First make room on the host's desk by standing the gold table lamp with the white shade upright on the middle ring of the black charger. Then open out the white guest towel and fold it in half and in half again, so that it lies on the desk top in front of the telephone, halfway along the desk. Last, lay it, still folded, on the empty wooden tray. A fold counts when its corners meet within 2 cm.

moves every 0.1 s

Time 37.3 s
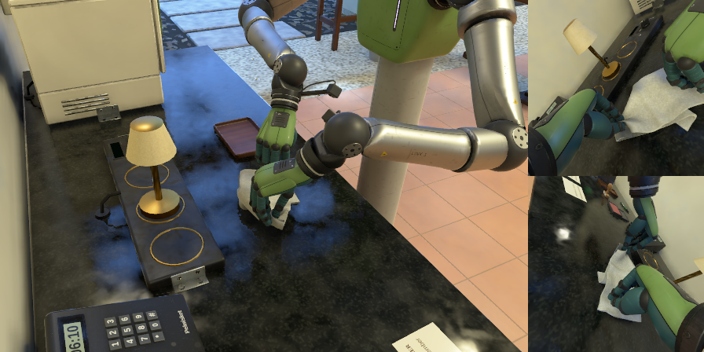C536 R508640449498600493473493404000t511543624i521547624m504552626r487551621l473553610e493587559 L502636409492600501599508489000t516463626i522448626m505450626r487453622l472451609e609606424

hold
Rt503502499m500497499
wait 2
Rt502503499i501502500
hold
Rt502498500i502509502m500502499r500504501l499504500
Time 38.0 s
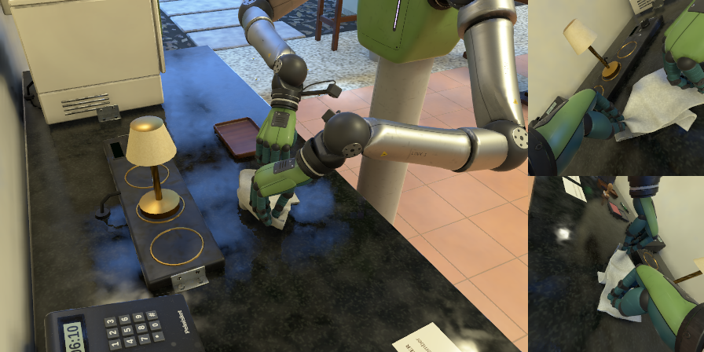C536 R508640449498600493473493404000t511543623i522547624m504552626r487551621l473553610e493587559 L502636409492600501599508489000t516463626i522448626m505450626r487453622l472451609e609606424

Rt502488501i503516503m500506499r500508500l499508500
Rt502481501i503522502m500517500r500518500l499516500
Rt501482500i501520500m500515500l500514500
Rt501490500m500511500r500511500l501510500
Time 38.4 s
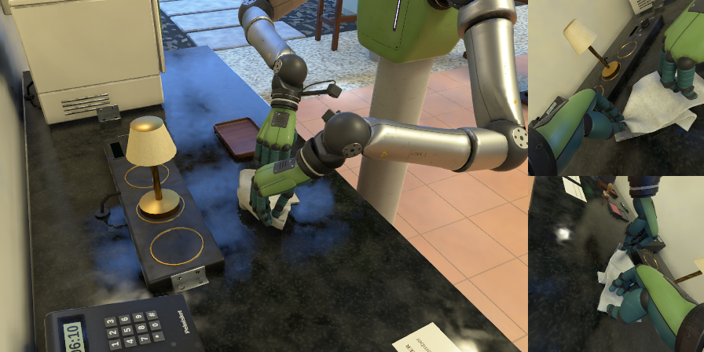C536 R508640449498600493473493404027t513525624i524567626m504567625r487568622l472569610e493587559 L502636409492600501599508489000t516463626i522448626m505450626r487453622l472451609e609606424

Ri498506499l501505499
Rm500502500
Rl500501500
Ri499499499
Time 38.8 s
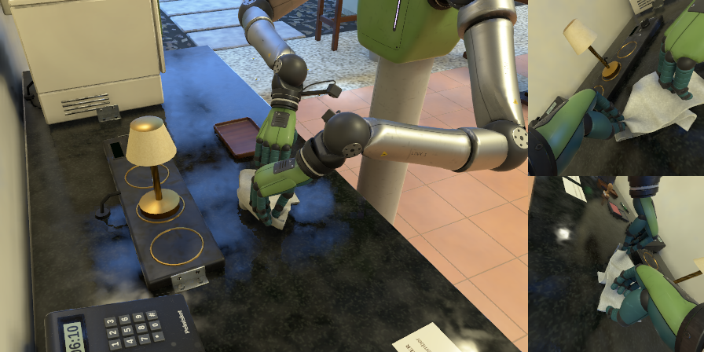C536 R508640449498600493473493404032t514523624i522571626m504570625r487570622l473572609e493587559 L502636409493600501599508489000t516463626i522448626m505450626r487453622l472451609e609606424

Rt501501500i499499499
hold
hold
R500503500500498500500
R500506501500496501500
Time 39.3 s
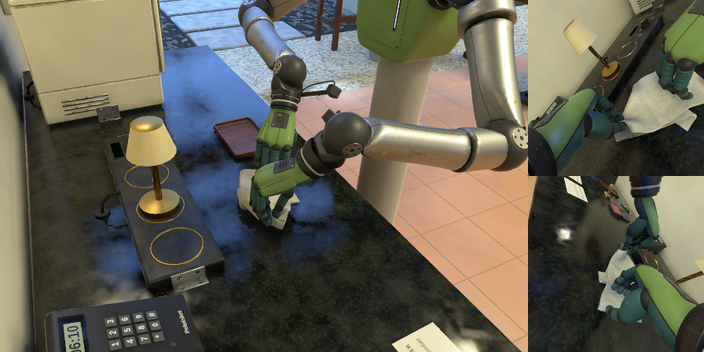C536 R508641449498600493475493404031t515524624i521570625m504570625r487570622l473572609e493587559 L502636409492600501599508489000t516463626i522448626m505450626r487453622l472451609e609606424

R500509502500495501500
R500509502499494500500
R500508502499494500500
R499507502500495500500r500498500l500499500
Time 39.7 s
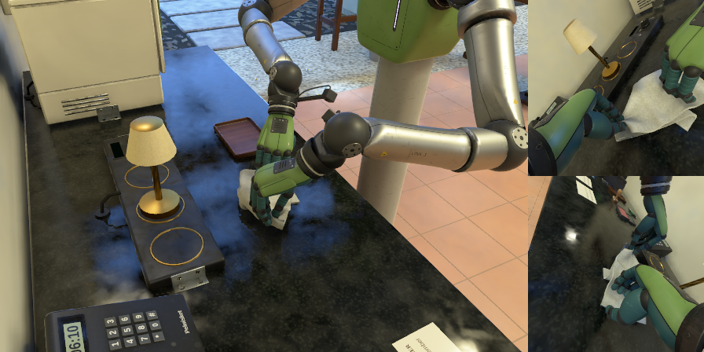C536 R508644450498600492482492402031t515524624i521570625m504570625r487570622l473572609e493588560 L502636409492600501599508489000t516463626i522448626m505450626r487453622l472451609e609606424

R500505501500497500500t500504500i500498500m500499500r500495500l500495500
Rt501508499i499496500m500498500
Rt501509498i499495499m500497499
Rr500498500l500498500
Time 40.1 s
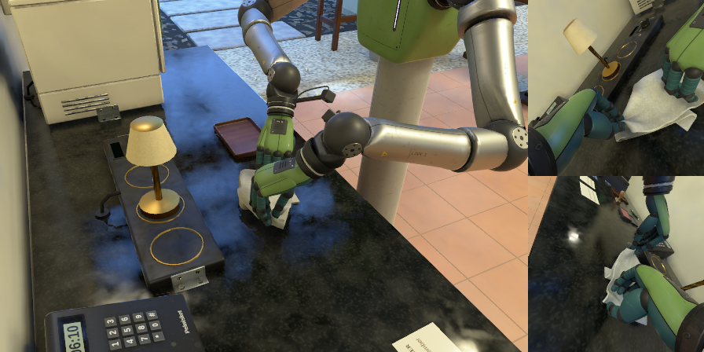C536 R508645450498600492485492401023t516530623i521567625m504568625r487566622l472567609e493588560 L502636409492600501599508489000t516463626i522448626m505450626r487453622l472451609e609606424

Rt500502500i500498500m500498500r500497500l500497500
Rt499497501i500501500
R500503500t499496502
Ri500501500r500499500l500499500
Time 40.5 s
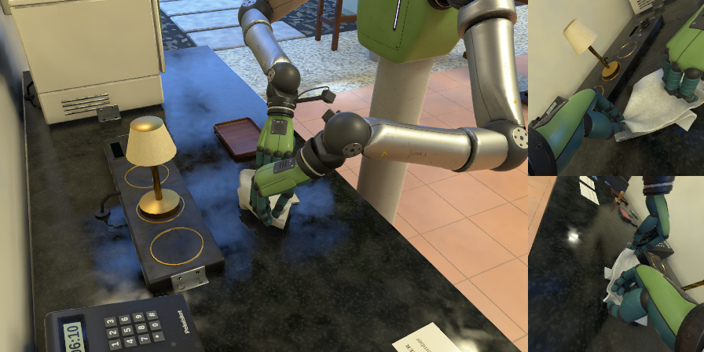C536 R508645450498600492485492402020t516532623i520566624m504567625r487563622l472564609e493588560 L502636409492600501599508489000t516463626i522448626m505450626r487453622l472451609e609606424

R500504501t499496501
R499505501r500499500
Rl500499500
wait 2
Rt500502500i500497500m500498500
Rt501513497i500492499m500495499
Rt502524491i500486496m500492497
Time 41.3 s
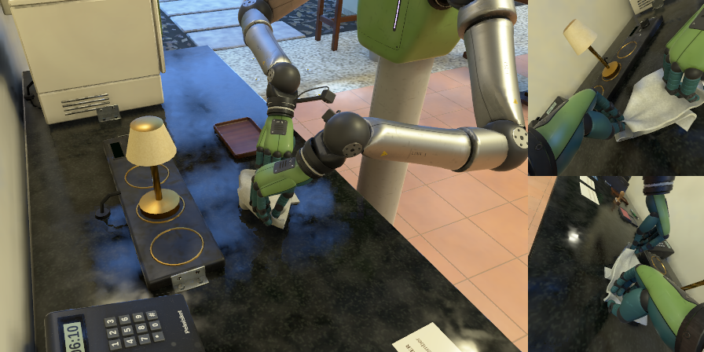C536 R508645450498600492485492401016t516534623i520563625m504565625r487562622l472563609e493588560 L502636409492600501599508489000t516463626i522448626m505450626r487453622l472451609e609606424

Rt503527489i500485495m501491497r500498500l500499500
Ri500487495m501492498r500497500l500498500
Rl500497500
Rt502518491i499486495m500493498r500498500l500497500
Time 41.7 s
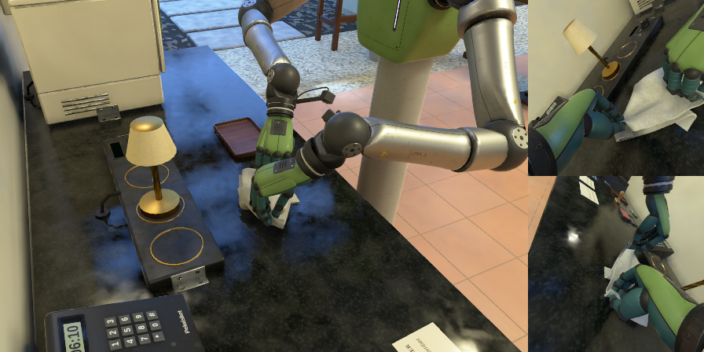C536 R508645450498600491485491402001t517544620i521560624m504560624r487559622l472560609e493588561 L502636409493600501599508489000t516463626i522448626m505450626r487453622l472451609e609606424

Ri499485495m500493498r500498500l500497500
Rt502519491r500498500
Rm500493498r500498500
Rt502520490i499484494m500492497r500498500l500499500
Rt502520490r500498500l500498500
hold
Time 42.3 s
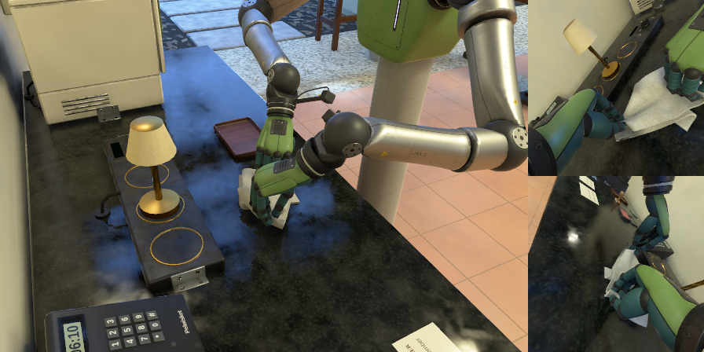C536 R508645450498600491485491402000t517544620i521559624m504559624r487556622l472558609e493588561 L502636409493600501599508489000t516463626i522448626m505450626r487453622l472451609e609606424

R500504501t502521490
Ri499483494r500499500
Rm501492497
Rr500498500
Rt503522489i500482493m501491497l501499500
hold
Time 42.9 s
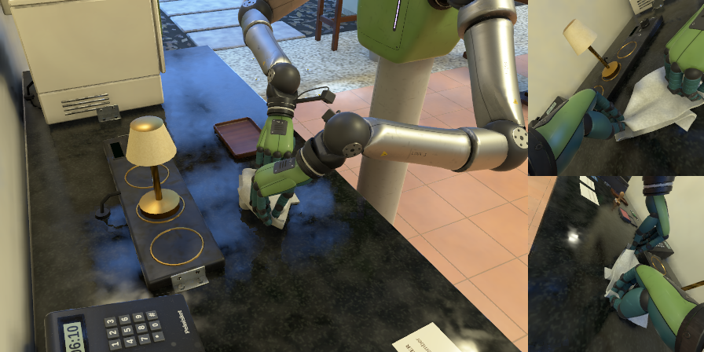C536 R508645450498600491485491402000t517544621i521559625m504558624r487554622l473556609e493588561 L502636409492600501599508489000t516463626i522448626m505450626r487453622l472451609e609606424

hold
Rr500499500l500499500
Ri499482493
hold
Rt502523488
Rm500491496r500499499
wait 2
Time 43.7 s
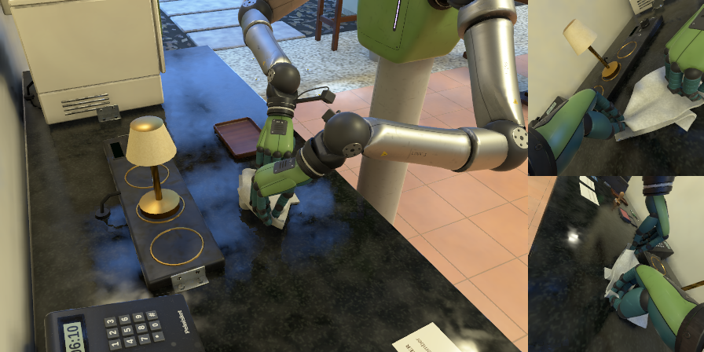C536 R508645450498600491485491402000t516544621i521559625m504557624r487553622l473555609e493588561 L502636409492600501599508489000t516463626i522448626m505450626r487453622l472451609e609606424

Rr500499500
Ri499482493l500499500
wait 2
Rm501491497
Ri501481493
hold
Rt503524487m501491496r500499500
Rt502525487m501491496r500498500l500499500
hold
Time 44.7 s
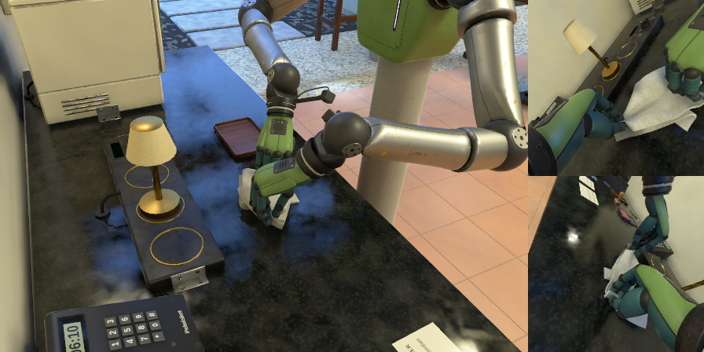C536 R508645450498600491485491402000t517543622i522558625m504556625r487552622l472554609e493588561 L502636409492600501599508489000t516463626i522448626m505450626r487453622l472451609e609606424

R499499501 L499495500
R497489501m500491496 L499489500
R493474500i497481492 L498479499
R489459499 L498470499
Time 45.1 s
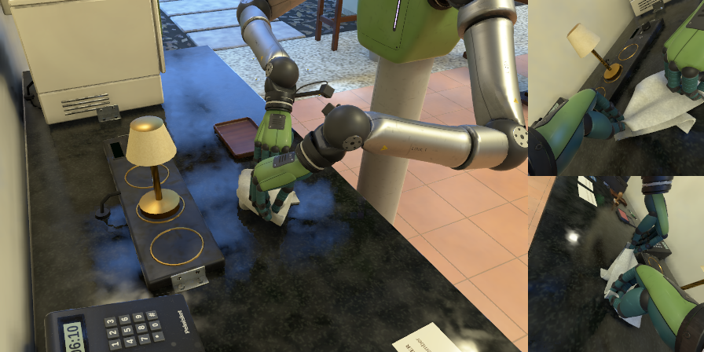C536 R507639450498600492485492402000t517544622i522558626m504556625r487551622l472553609e492585561 L502631409492600501599508489000t516463626i522448626m505450626r487453622l472451609e608605423

R487451498 L498465500
R487450497e491470498 L497465500
R486451497e492469498 L497465500500501499500
R482452497500498500500e494471499 L496464500500504499500
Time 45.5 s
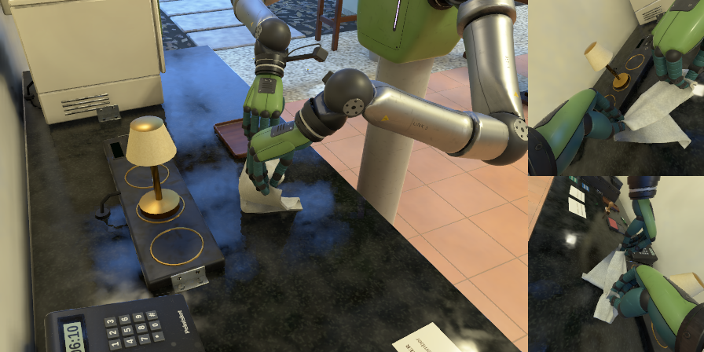C536 R501618449498600492485492402000t516544622i521558626m504555624r487551622l472553609e488573560 L501615409493600501599507489000t516463626i522448626m505450626r487453622l472451609e604600420

R478456497501496500500 L495463500500509500500
R474458495501494500500 L495462500500514500500
R473462495501492499500 L495463500500517500500
R471462495500492499500 L494462499500518500500
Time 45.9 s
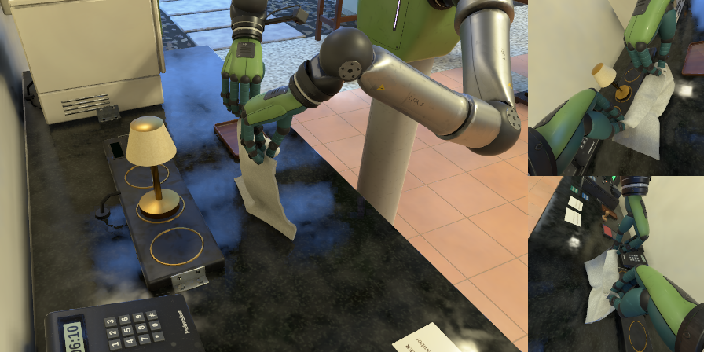C536 R490600447500600493494493400000t516544622i521558626m504555624r487551622l472553609e487563559 L499599409493600502595507471000t517463626i522448626m505450626r487453622l472451609e595592417

R469466494500493500500 L491466498500517500500
R469472493501493500500e507481485 L488472497500516500500
R478493495501495500500e505490490 L492493497500511500500
R492520499e501507499 L499520500500505500500
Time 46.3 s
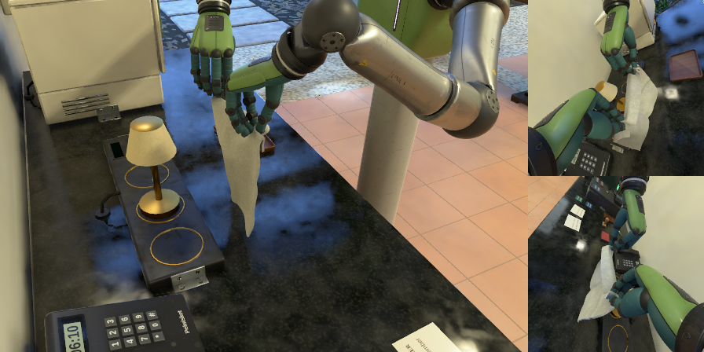C536 R478589445501600494503494400000t516544622i521558626m504555624r487551622l472553609e489557554 L495588408493600504586508450000t517463626i522448626m505450626r487453622l472451609e584584417

R508539504e496520510 L510538505
R520543510 L521543509
R528541513 L528541512
R531541514 L530541514
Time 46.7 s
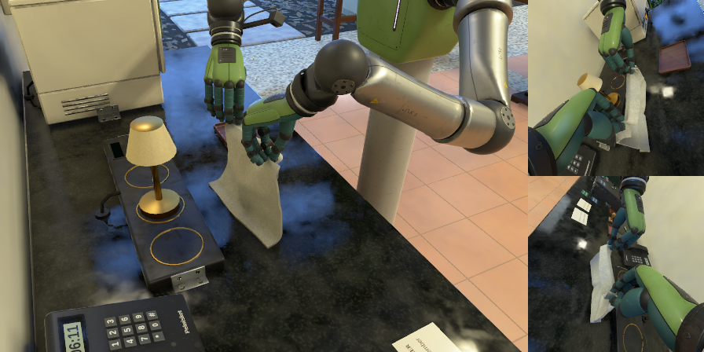C536 R484604447501600494504494400000t516544622i521558626m504555624r487551622l472553609e487566559 L501604411494600504586507449000t517463626i522448626m505450626r487453622l472451609e597594418

R531540515 L530540514
R532536516 L532536515
R537533517e498516514 L536534517
R540529518e499514512 L539530518e547509509
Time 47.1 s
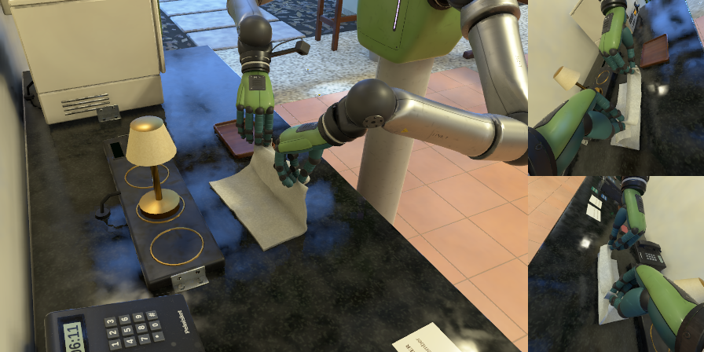C536 R500623455500600494503494400000t516544622i521558626m504555624r487551622l472553609e486575566 L517622418494600503586507449000t517463626i522448626m505450626r487453622l472451609e616600420

R540527518e501516511 L540527518
R541526519e503519509 L541527519
R535525516500499500500e504519507 L535526516
R526524512e505518505 L526525512
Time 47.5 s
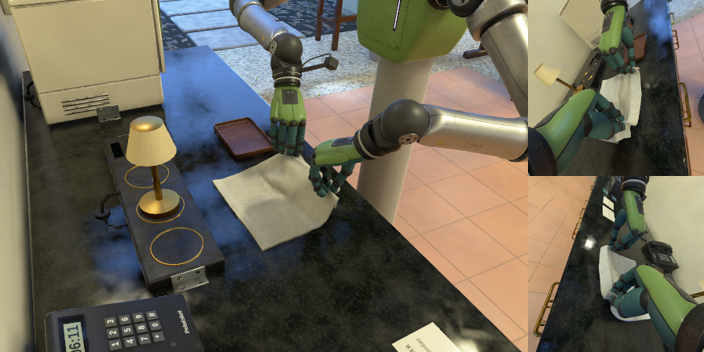C536 R517634462500600493504493400000t516544622i521558626m504555624r487551622l472553609e487583570 L533634426493600503586507449000t517463626i522448626m505450626r487453622l472451609e636602425

R514523507e505515503 L513523506
R503522502e505512501 L503522502
R498517499e503508500 L498517500
R498507499
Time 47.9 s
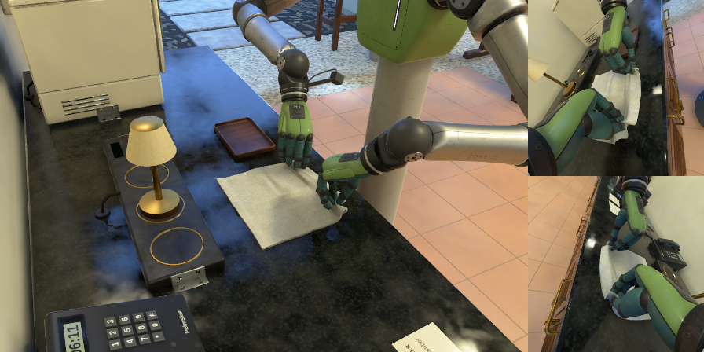C536 R520643464500600494504494400000t516544622i521558626m504555624r487551622l472553609e489588571 L536643427494600504586507449000t517463626i522448626m505450626r487453622l472451609e640604429

R500501500
L500500500
hold
hold
hold
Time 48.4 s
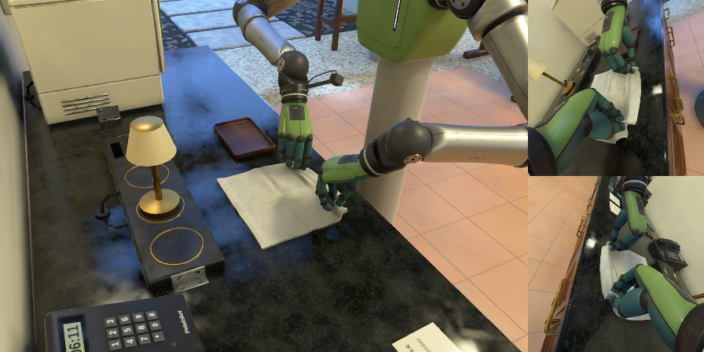C536 R520643464500600494504494400000t516544622i521558626m504555624r487551622l472553609e489588571 L536643427494600503586507449000t517463626i522448626m505450626r487453622l472451609e640604429

hold
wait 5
Rt503524488 Lt502461481
Rt501515493i499488495m501497498r500504500l499504500 Lt501472487i498510495m500503496r500495500l499495501
Rt500496500i500501498m500507500r500511500l499511500 Lt499495496i499494500m499490499r500487500l498488501
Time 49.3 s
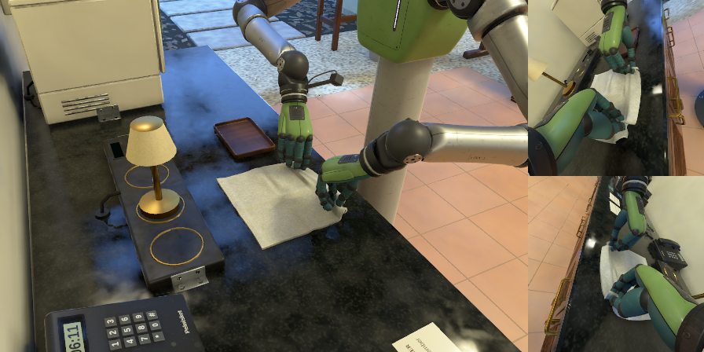C536 R520643464500600494504494400000t516544622i521558626m504555624r487551622l472553609e489588571 L536643427494600503586507449000t517463626i522448626m505450626r487452622l472451609e640604429

Rt499482503i500510500m500513501r500514500l500513500 Lt498511499i499485500m499483500r499479500l499482500
Rt499479503i500510500m500514501l501514500 Lt498515499i499484499m500486500r500484500l501482499
Rt499481503i500510501m500509501r500509500 Lt498517500i499486498m500488500r501489500
Rt499493500i500503500m500503500r500506500l500506500 Lt499507500i500494499m500495500
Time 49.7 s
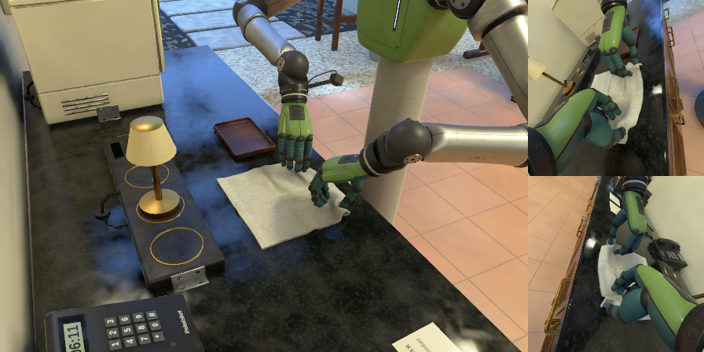C536 R520643464500600494504494400029t515525625i521569625m504569625r487566622l472570609e489588571 L536643427494600503586507449028t515475624i521431625m504433625r487432622l472430609e640604429

Rt500499500l500502500 Li500499500
Lt500499501
Rt500501500
R500500500500501500500 Li500501500
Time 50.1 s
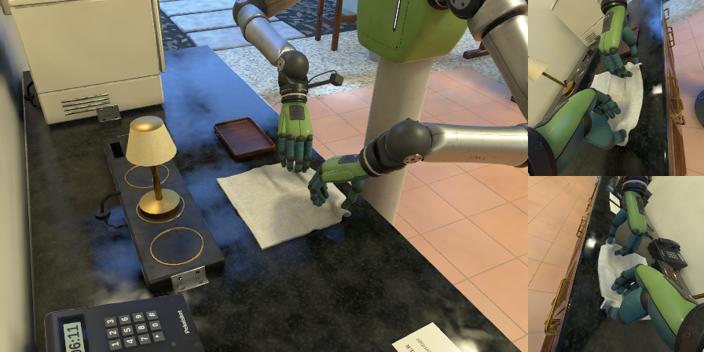C536 R520643464500600494504494400031t515524624i521569625m504570625r487570622l472572609e489588571 L536643427494600503586507449031t515476625i521430625m504431625r488430622l472428609e640604429

R500499500500503500500 L500499500500498500500
R501498500500506500500 L500498499500495500500
R501497501500511500500 L501497499500492500500
R501496501500515500500 L502496499500490500500
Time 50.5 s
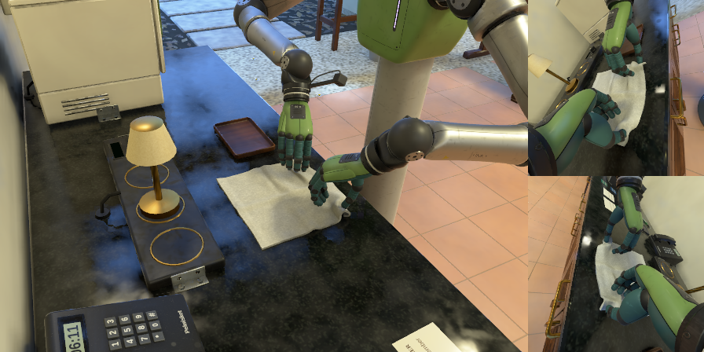C536 R520643464500600494497494400031t515524624i521569625m504570625r487570622l472572609e490590571 L536642427494600503588507454030t515476625i521431625m504431625r488430622l472428609e641604429

R501495501500517500500 L502495500501488500500
R501495501500517500500 L502494499500487500500
R500495502500518500500e505506494 L502495499500488500500
R501494502500518500500 L501495499500488500500
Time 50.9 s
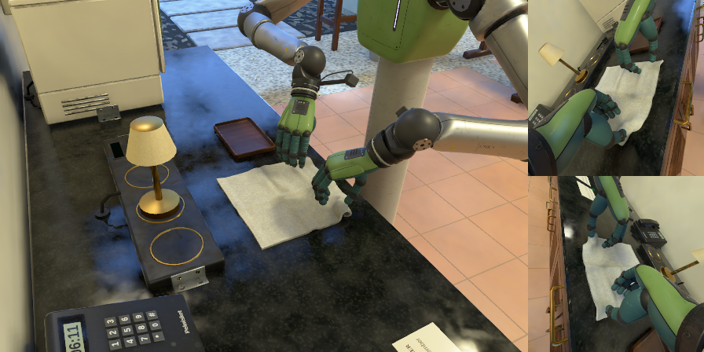C536 R520640465498600494468493405030t515524624i521569625m504570625r487570622l472572609e492594569 L537640427493600502596507472030t515476625i521431625m504431625r488430622l472428609e645604431

R501494501500518500500 L502495500500487500500
R501495501501518500500 L502494500500487500500
R501496501501517501500 L502495499500488500500
R500496501500516501500 L501495498500489500500
